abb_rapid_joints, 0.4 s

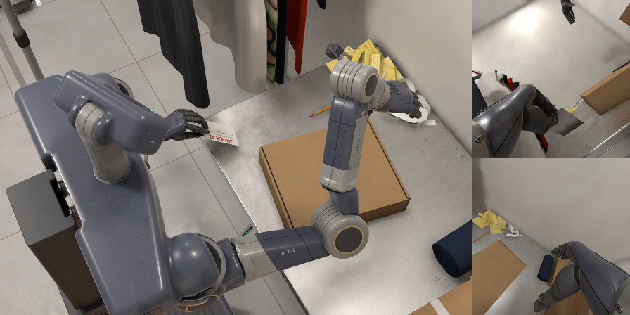R joints 7 93 -33 69 34 -115 31, 585 -93 1313, 0 0 -100, 100 0 0, 96, tips 15 -12 123, 21 106 124, 4 106 125, -13 107 122, -28 104 102. L joints 41 -7 29 66 102 -92 -120, 354 348 845, 84 -23 -49, -47 13 -87, 0, tips 15 -38 125, 21 -51 126, 4 -51 126, -13 -50 122, -28 -52 109. Torso joints 656. Camera -24 -632 2413, 23 46 -86, 88 -47 -2
T_ROB_R: MoveAbsJ [6.7,93.2,-33.0,69.3,34.2,-114.9,31.2], vmax, fine, tool0;
T_ROB_R: g_MoveTo 96.0;
T_ROB_R: Set_thumb [14.9,-11.9,123.1];
T_ROB_R: Set_index [21.1,105.6,124.2];
T_ROB_R: Set_middle [3.9,106.2,125.3];
T_ROB_R: Set_ring [-12.6,106.7,121.6];
T_ROB_R: Set_little [-28.2,104.3,102.2];
T_ROB_L: MoveAbsJ [41.0,-7.2,29.4,66.4,101.9,-91.6,-120.0], vmax, fine, tool0;
T_ROB_L: g_MoveTo 0.0;
T_ROB_L: Set_thumb [15.1,-38.3,124.6];
T_ROB_L: Set_index [21.1,-50.9,125.8];
T_ROB_L: Set_middle [3.9,-50.9,125.7];
T_ROB_L: Set_ring [-12.5,-50.4,122.1];
T_ROB_L: Set_little [-27.7,-52.2,109.3];
Set_torso [655.6];

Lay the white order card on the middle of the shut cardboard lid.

T_ROB_R: MoveAbsJ [6.7,93.2,-33.0,69.4,34.2,-114.9,31.2], vmax, fine, tool0;
T_ROB_L: MoveAbsJ [40.4,-8.6,27.6,69.6,103.9,-89.8,-118.4], vmax, fine, tool0;
T_ROB_L: Set_thumb [16.1,-51.4,119.6];
T_ROB_L: Set_index [20.1,-39.9,121.8];
T_ROB_L: Set_middle [4.7,-46.9,123.9];
T_ROB_L: Set_ring [-12.7,-45.4,121.4];
T_ROB_L: Set_little [-27.9,-48.8,109.1];
